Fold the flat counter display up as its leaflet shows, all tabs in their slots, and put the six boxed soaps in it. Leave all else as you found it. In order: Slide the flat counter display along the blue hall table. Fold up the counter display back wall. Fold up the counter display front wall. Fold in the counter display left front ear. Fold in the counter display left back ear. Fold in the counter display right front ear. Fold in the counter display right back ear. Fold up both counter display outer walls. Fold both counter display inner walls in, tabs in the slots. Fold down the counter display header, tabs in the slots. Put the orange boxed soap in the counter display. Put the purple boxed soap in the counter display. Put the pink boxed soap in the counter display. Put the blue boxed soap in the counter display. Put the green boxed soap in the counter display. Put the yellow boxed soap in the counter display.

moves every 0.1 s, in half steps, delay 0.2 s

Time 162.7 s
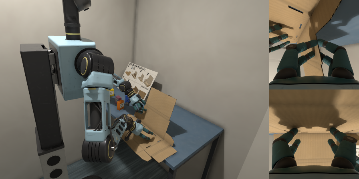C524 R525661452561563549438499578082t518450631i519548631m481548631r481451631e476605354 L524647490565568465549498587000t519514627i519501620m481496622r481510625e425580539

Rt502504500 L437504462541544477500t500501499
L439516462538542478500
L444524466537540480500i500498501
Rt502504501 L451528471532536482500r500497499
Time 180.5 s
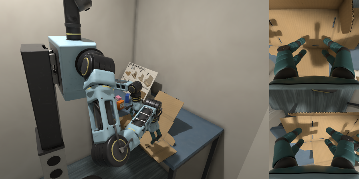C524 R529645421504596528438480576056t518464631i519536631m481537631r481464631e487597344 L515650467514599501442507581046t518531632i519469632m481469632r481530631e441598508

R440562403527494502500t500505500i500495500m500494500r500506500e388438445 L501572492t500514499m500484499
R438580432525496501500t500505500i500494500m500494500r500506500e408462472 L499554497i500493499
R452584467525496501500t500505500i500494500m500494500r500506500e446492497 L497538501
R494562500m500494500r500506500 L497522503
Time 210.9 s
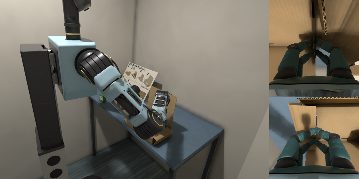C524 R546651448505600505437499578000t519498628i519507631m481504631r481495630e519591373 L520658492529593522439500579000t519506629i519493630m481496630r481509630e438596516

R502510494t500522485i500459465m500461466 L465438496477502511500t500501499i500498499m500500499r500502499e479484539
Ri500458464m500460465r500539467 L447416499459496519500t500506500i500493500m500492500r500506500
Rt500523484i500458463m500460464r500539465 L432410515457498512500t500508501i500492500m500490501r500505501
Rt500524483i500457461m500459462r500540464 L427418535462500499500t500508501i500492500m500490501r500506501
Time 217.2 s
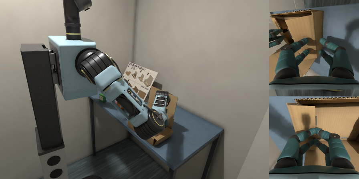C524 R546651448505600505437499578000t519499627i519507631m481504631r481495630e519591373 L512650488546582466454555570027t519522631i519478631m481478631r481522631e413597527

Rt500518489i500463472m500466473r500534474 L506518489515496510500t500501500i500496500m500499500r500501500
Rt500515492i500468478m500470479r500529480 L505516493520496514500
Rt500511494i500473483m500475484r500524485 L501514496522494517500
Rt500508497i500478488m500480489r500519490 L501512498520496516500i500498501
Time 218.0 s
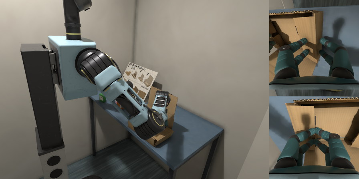C524 R546651448505600505437499578000t519498628i519507632m481505631r481494631e519591372 L514655485537591480446538575032t519523631i519475631m481477631r481523631e422599522

R566434409537492516500t500491502i500505499m500508500r500493500 L501502498502500501500i500503500
R579462402534492519500t500487502i500512501m500513501r500488501 Li500503500
R581490404529494519500t500494501i500507501m500507501r500493501 Li500503500
R564522426523496517500t500491500i500509500m500509500r500491500
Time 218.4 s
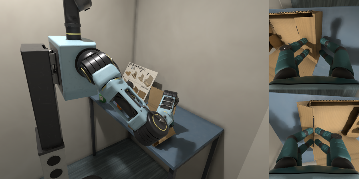C524 R553641439501597524435483574006t519489630i519511631m481510631r481489631e519585357 L514655485536592482445536575031t519523631i519475632m481477631r481523631e423599522

R540542451519496513500t500495500
R509548488519496513500 Li500502500
R482544519518496515500
R462530544520496516500 Li500502500
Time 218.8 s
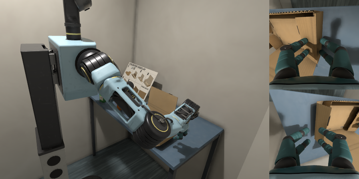C524 R564643426489592538435465568025t519479631i519520631m481520631r481480631e517581350 L514655484535592482445536576030t519523631i519477631m481477631r481523631e423599521

R454518555522496517500
R453512557519496513500
R455510552513498511500
R462512544 Li500503500
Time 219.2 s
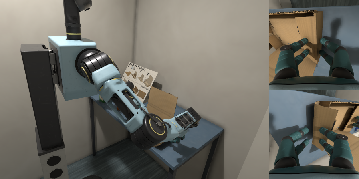C524 R560649431480586547437452561027t519478631i519521631m481522631r481478631e516585353 L514655484535592482445536576029t519523631i519477631m481477631r481523631e423599521

R467516537500500500500i500501501
R474520529492502493500
R478524524486504486500t500499500i500502501m500501500 Li500503499
R486522516479504482500 L497504501504500501500
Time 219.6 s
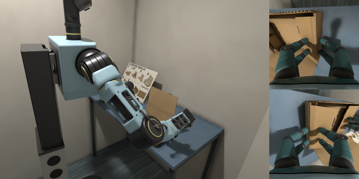C524 R553651438476582551439446558027t519478631i519521631m481522631r481478631e515589356 L514655484535592482445536576029t519523631i519477631m481477631r481523631e423599521

R492520510478506479500i500502500 L497508501505498504500
R496520505475506480500 L498512499508498507500
R494522504475506480500r500499500 L499514497514498509500i500502500
R494524504474506479500 L501516498519496513500
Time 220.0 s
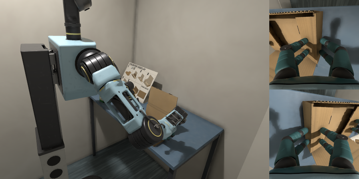C524 R551655441484589543436457564030t519477631i519523631m481523631r481478631e514589358 L514655484535592483445535576029t519523631i519477631m481477631r481523631e424599521

R493524506472506477500t500499500i500501500m500501500r500498500 L501518496522496517500t500501500i500500501m500499500r500501500
R493526506469506474500r500499500 L501524496526494521500
R496526505467506475500t500505500i500501500m500495500r500505500 L503528497529494526500t500495500i500499501m500506500r500496500
R496524505466506483500m500495500r500505500 L503526499525494531500
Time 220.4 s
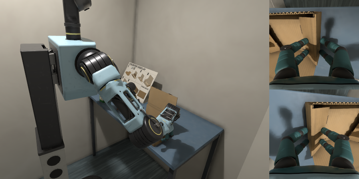C524 R550658442496595530435474571032t519477631i519525631m481523631r481477631e515590360 L514657484529595491441525577029t519523631i519478630m481477631r481523631e428599518

R499522504466504494500t500503500m500499500 L503522499515496533500t500495500
R499516502475504499500t500506498i500489498m500490497r500509497 L500514500506498524500t500497500m500500499r500495500
R500510500485502501500t500519491i500469488m500471486r500528487 L497508503t500493498i500511497m500512496r500490497
R501504498t500530483i500456474m500456471r500542472 L493504506t500480491i500531486m500531485r500471486
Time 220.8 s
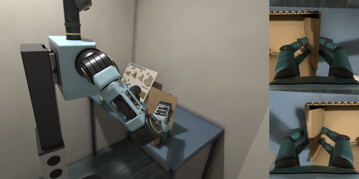C524 R550662442507599513435495576031t519480632i519527631m481521631r481479631e516593367 L515662484513599505437505577027t519519631i519476631m481480632r481520631e438598512

R500502496t500530482i500459472m500457468r500542469 L492502505499500502500t500470482i500544471m500545469r500458471
R500500496t500528484i500465476m500461472 Lt500469480i500543469m500544466r500457467
R498498499t500525486i500472482m500467476r500537472 L496500500t500471482i500534476m500537471
R498498499 Lt500473484i500529480m500533474r500461469
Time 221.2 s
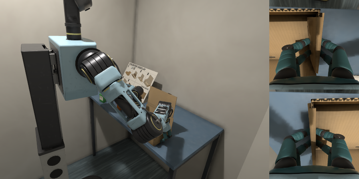C524 R551664441507600506436500577002t519489627i519507625m481507626r481490627e516593369 L514663485507600506436500577010t519514629i519488628m481489629r481515630e440597511

Ri500472481 L497498501
R498500499 L497500501
Ri500470479m500465473 Lm500534473
hold
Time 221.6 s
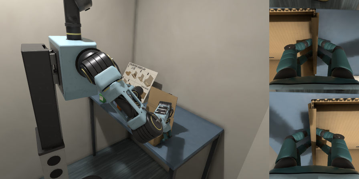C524 R551664441507600506436500577003t519490627i519508626m481509627r481490628e516593369 L514663485506600506436500577002t519511628i519492626m481493627r481511628e440597511

R498502499t500519490i500477486m500472482r500530480 L498502499t500480488i500524485m500528481r500468479
Rt500507497i500492496m500490495r500511495 Lt500493497i500509496m500510495r500488495
R498498499t500499500i500501500m500501500r500499500 L498498499t500501500i500499500m500499500r500501500
R498484499t500497500i500503500m500503500r500497500 L498484499t500503500i500497500m500497500r500503500
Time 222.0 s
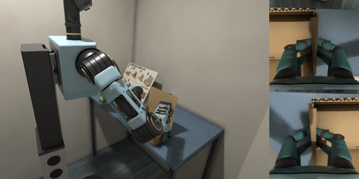C524 R551664441507600506436500577003t519490628i519509626m481509627r481490628e516593369 L514663485507600505437500577002t519510628i519492627m481493627r481511628e440597511

R498466499t500496500i500504500m500504500r500496500 L497466501t500504500i500495500m500495500r500505500
R497442501497500501500 L497442501499500502500t500508501i500491502m500489502r500508501
R498426499497500503500t500499500i500501500m500501500r500499500 L496426500497500503500t500507502i500491503m500490502r500506501
R498430499496500505500t500498501i500503501m500503501r500497501 L497430501497500503500r500504502
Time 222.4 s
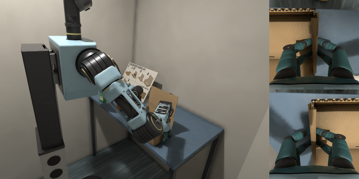C524 R551662441507600506436500577010t519486628i519512627m481512628r481487628e517592369 L514661485507600505436500577010t519514628i519488627m481489628r481515629e440597512

R501446498496500505500t500498503i500504504m500502503r500499503 L496446505496500505500t499499502i500500503m500501502r500499502
R501468496496500505500m500502503 L495468507498500506500m500502501r500498501
R504484495496500505500t500501502i500502503 L493484506496500505500t500496501i500503501r500496501
R502496494t500503501i500499502m500498502r500503501 L496496505t500495500i500505500m500504500r500495500
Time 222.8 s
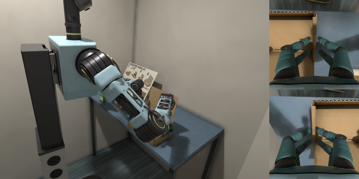C524 R551651440505600504436500577015t519484629i519515628m481515628r481484629e519590368 L513650485505600504436501577024t519520631i519480630m481480630r481520631e440595514

R501504498t500504500i500497501m500497501r500505500 L497504503t500494500i500506500m500504500r500495500
R498512499t500505500i500496500m500496500r500505500 L497512501t500494500r500495500
R498518499t500505500i500495500m500494500r500505500 L496520499t500494500i500505500m500504500r500495500
R498520499t500505500i500495500r500505500 L496522499t500494500i500506500m500504500r500495500
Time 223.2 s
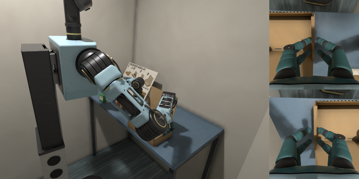C524 R552650440503600503436500577014t519486631i519516631m481515631r481486631e520589368 L513649486503600502436501577013t519515631i519485631m481484631r481515631e440595515

R498518499t500505500i500495500m500495500r500505500 L496518500t500494500i500506500m500504501r500495500
Rt500505500i500501500m500501500r500505500 L497512501t500495500i500501500m500504501r500495500
R499510497t500503499i500495498m500495498r500505498 Lm500505500r500495500
Rt500504497i500491496m500491496r500507496 Li500502499m500501500r500497500
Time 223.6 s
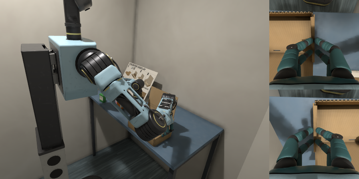C524 R552652440502600503436499577004t519492631i519511631m481510631r481492631e519590369 L513652486503600502436501577001t519508631i519490632m481489631r481510631e440595514

Rm500490496 Lt500494497i500511496m500509496r500493496
Rr500504498
hold
R499496497 L497498503
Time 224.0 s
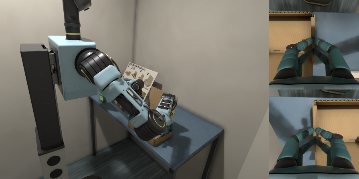C524 R552652440503600503436499577001t519493630i519510630m481508630r481496629e519590369 L513652486504600501436501577000t519505631i519490631m481491631r481505631e440595514

R499476497 L497486503
R496448499503500499500m500495498r500504498 L494478504491500495500
R491422501512498496500i500494498m500495498 L490476505474502479500i500510496r500495498
R480398508522496491500t500503499i500494498m500494497r500506497 L485484505459502468500t500495497i500511495m500508496r500493497
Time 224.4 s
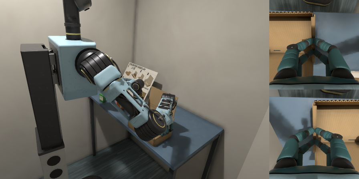C524 R552652440502600503436499577000t519495629i519509630m481506629r481496630e519590369 L513651486503600501436501577000t519503630i519491631m481492631r481505629e440595514

R496500500500500500500t500500502i500499502m500498501r500501501 L496498500502500501500i500512495m500509496r500492497
Rt500501502 Lt500493497i500513494m500510495r500491496
Ri500497501 Li500514493m500511494r500489495
Rt500508496i500487494m500488494r500513494 Lt500491496i500515493m500513494r500488494
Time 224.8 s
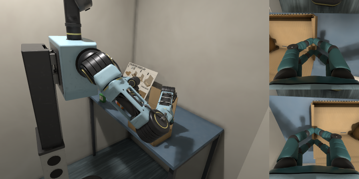C524 R551640441505599510435496576000t519494630i519507630m481507630r481495630e520587364 L511649486513599489438517576000t519504630i519492631m481493630r481505630e433597519

Rt500520488i500469480m500469480r500531480 Li500516492m500514493r500487493
R492494499t499530478i500457462m500458463r500543462 L494498500499500497500t500490495i500517491m500515493r500486493
R480444508513498494500t499530477i500457459m500457460r500543459 L490498505481500482500t500489494i500519490m500516492r500485492
R464372521533496487500 L486498510455502462500i500520489m500517491r500484491
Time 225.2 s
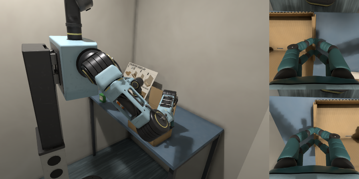C524 R552646440503600505436498577000t519496630i519506631m481506631r481496631e520588367 L513650486506600497437506577000t519503630i519492631m481493630r481505630e438596516

R441310555542494484500t500529478 L486500514450502458500t500488494i500521489m500518490r500483491
R416278594544492484500 L487502512461502466500t500487493i500522488m500519489r500482490
R418304621542492486500 L493502508480500480500i500523487m500520489r500481489
R441356630541492488500 L498504506t500486492i500524486m500521487r500480488
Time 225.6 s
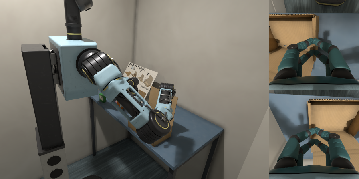C524 R548630444508598519434491575000t518497629i519506631m481505631r481497631e520585361 L512650486520596480440529574000t519503630i519493631m481494630r481504629e427598521

R476410628538494489500 L501506503t500485492i500525485m500522487r500479487
R505444624536494490500 L500508500498500499500t500484491i500526484m500523486r500478486
R529466611526496493500 L499512497i500527483m500524485r500477485
R546478600 L497514497t500483490i500528482m500525484r500476484
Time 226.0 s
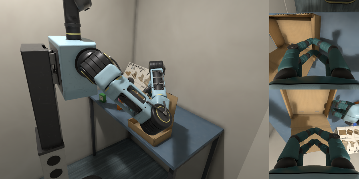C524 R538603464515590540430480569000t519497629i519506631m481505631r481497631e524585372 L511650487529591471443540572000t519503630i519493631m481494630r481504629e421599522

R546500577504500501500 L496516499t500482489i500529481m500526483r500475483
R539524551498500506500 L498514499i500530480m500527482r500474483
R521540523495500509500 L498516499t500481488i500531479m500528481r500473481
R507542505495500509500 Lt500481488i500532478m500529480
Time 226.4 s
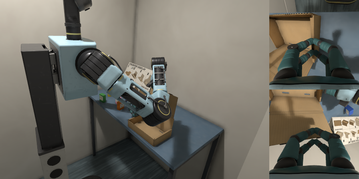C524 R544599481516585550429475565000t519497629i519506631m481505631r481497631e526584385 L511652487529591471443541571000t519503630i519493631m481494630r481504629e421599522

R485530488495500509500 Lt500480487i500533477m500530478r500472479
R466516472495500507500 Lm500531478r500471479
R444506456493500506500 Lt500479486i500535475m500532476r500470477
R429500444493500508500
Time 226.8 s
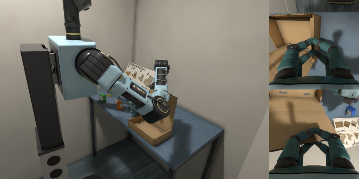C524 R545605484511588547430474566000t519497629i519506631m481505631r481497631e526585388 L511652487529591470443542571000t519502629i519493630m481494630r481504629e421599521

R421504436492500510500 L496514500501500498500t500478485i500536473m500533475r500468475
R419512436492500510500 L495514502498500495500i500537472m500534474
R422524439492500510500 L495516502491500490500t500481488i500533478m500530479r500472480
R425536442492500510500 L494518504484500486500t500493496i500518491m500516492r500486493
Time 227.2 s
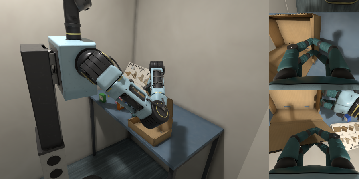C524 R535606475508590544431473567000t519497629i519506631m481505631r481497631e524587381 L511652487529591469443542571000t519502629i519493630m481494630r481503629e421599521

R434546448489500511500e474520456 L494520504479502482500t500507501i500500499m500498500r500504501
R442554455489498511500e472520460 L493520506478502479500t500508502i500498501m500496501r500506502
R452558463492498510500 L493518506482500480500t500510502i500496501m500494501r500508502
R462562471493500508500 L494516504487500484500i500497501m500495501r500506501
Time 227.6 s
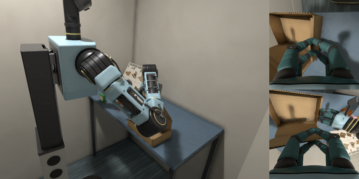C524 R523612465504592540433473569000t519497629i519506631m481505631r481496631e520590372 L511653487535585461447553566000t519503629i519491631m481493630r481505630e417600522

R472564477495500507500 L497512501491500490500i500498500m500496500
R480564480495500507500 Lt500502500i500499500m500496500r500504500
R487562484496500505500 L498502506494500493500t500505500i500496499m500493500r500506500
R490560488496500505500 L494492517485500488500t500503500i500498500m500497500r500503500
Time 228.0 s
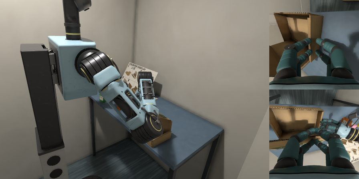C524 R516622460499593536434472570000t519497629i519506631m481505631r481497631e516592367 L510654488543577452453564561012t519513631i519485632m481487631r481512631e412601522

R494552493496500505500 L495478530480496484500t500507500i500492500m500494500r500507500
R495542496496500505500 L500462540476488485500t500503500i500497500m500499500r500503500
R496528499497500503500 L511450545476484485500t500507500i500494500m500494500r500508500
L525442548473480486500t500502500i500499500m500498500r500503500
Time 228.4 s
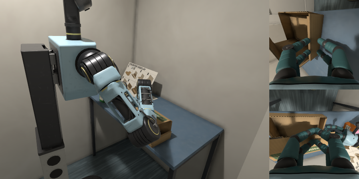C524 R515631458496594534434472570000t519497629i519506631m481506631r481497631e513594364 L510653490547571447456570556019t519517631i519482631m481482631r481516631e409600522

R498506499 L556434544474480488500t500508500i500494500m500492500r500508500
L587426535474480488500i500495500r500506500
L584438521480484490500
L556460510
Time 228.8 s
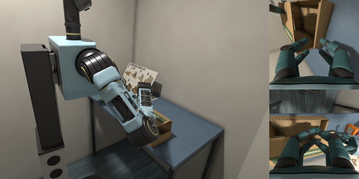C524 R514635458495594533435472570000t519497629i519506631m481506631r481497631e513594364 L514644498558559443457581541029t519523631i519477631m481477631r481522631e407600523

hold
R498500499
hold
L498500499500500500500
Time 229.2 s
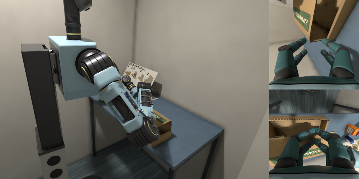C524 R514635458495594533435472570000t519497629i519506631m481506631r481497631e513594364 L525636501564552442458586530039t519528631i519473631m481472631r481527631e415600523

L498500499
L505500491499504502500
L527500467496514505500
L548502445493526506500
L557502434493532508500
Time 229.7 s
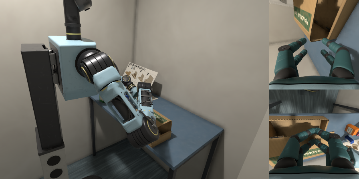C524 R514635458495594533435472570000t519497629i519506631m481506631r481497631e513594364 L526636501563551442458586530039t519528631i519473631m481472631r481527631e415600522

R499504497500502500500 L555502439493530508500t500498499i500503499m500503499r500497499
R496510494499508502500 L545504453495524509500t500493499i500510498m500510498r500490498
R495520492499512502500 L533504470495516507500t500493500i500507500m500507500r500493500
R496530494499510504500 L519502484t500491500i500509500m500509500r500492500
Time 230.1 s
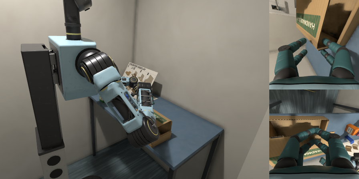C524 R515635458495594533435472571000t519497629i519506631m481506631r481497631e513594364 L534637492551551431460585533038t519527631i519473631m481473631r481527631e430598519

R501538498499506504500 L508500495t500491498i500514496m500514496r500486496
R505546504496502505500 Lt500496500i500504500m500504500r500496500
R510550508496500505500 Lt500497501i500503501m500503501r500497501
R515554512496500505500 Lt500498501i500500502m500500502r500500502
